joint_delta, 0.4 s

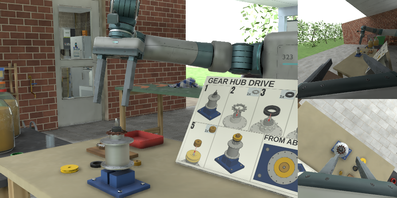R joints 101 54 -83 91 -93 93 24, 691 -390 219, 27 0 -96, 21 -98 6, 70. L joints 43 42 7 87 -67 87 -42, 653 356 301, 35 -93 -10, -93 -35 4, 128. Torso joints 603. Base. Camera 1398 176 333, -84 -53 -12, -53 85 -1

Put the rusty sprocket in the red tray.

R481470498516458453675505 L500500500501500500501500 B500500500
